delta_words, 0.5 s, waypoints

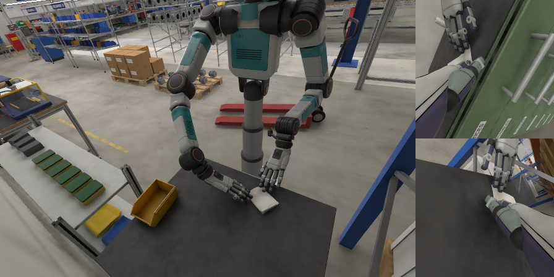R -13 675 465, -1 97 -23, 99 -3 -14, 26, tips 56 104 74, 26 140 92, 4 150 97, -17 141 93, -39 121 81. L 219 670 544, 25 96 -15, 74 -9 67, 31, tips 56 -104 74, 24 -145 85, 2 -154 90, -18 -142 93, -39 -121 80. Camera 1643, -7 62 78, 99 12 0

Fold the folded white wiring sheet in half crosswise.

R left 1 down 4 away 1 tipleft 1 close 15t500500500i502495506m503497504r500499500l500499500 L right 4 down 8 away 2 tipaway 2 tipright 2 close 17t500500500i506514516m505513516r500500500l500500500
